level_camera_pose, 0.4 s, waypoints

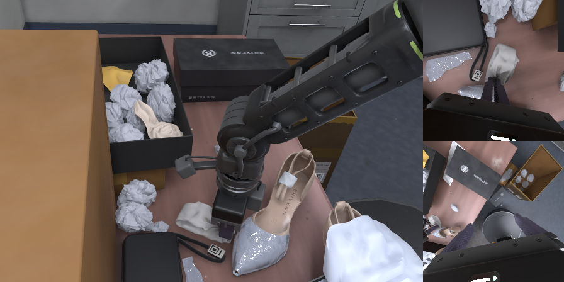R 301 224 858, 0 100 0, 57 0 82, 110. L 86 579 422, 3 99 12, 25 -12 96, 7. Camera 600, 7 66 75, 100 -10 0
R575556464500600500557500582110 L521645356503599512525488596007

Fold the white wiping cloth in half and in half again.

R575556465500600500557500582110 L522645355503599512524488596005
